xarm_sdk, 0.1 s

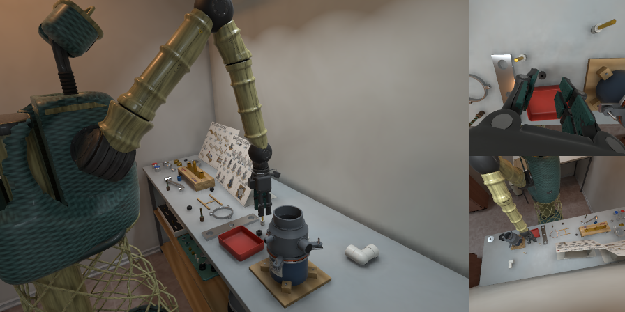R 553 -346 129, 0 0 -100, -45 -90 0, 42. Base. Camera -88 -1032 667, 57 75 -32, 78 -62 -7
arm.set_servo_cartesian([552.9, -345.7, 128.8, 179.8, 0.1, -26.5])
arm.set_gripper_position(322)
base.move(0.0, 0.0, 0.0)

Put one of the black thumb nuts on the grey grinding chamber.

arm.set_servo_cartesian([557.5, -336.6, 87.5, 180.1, -0.3, -26.4])
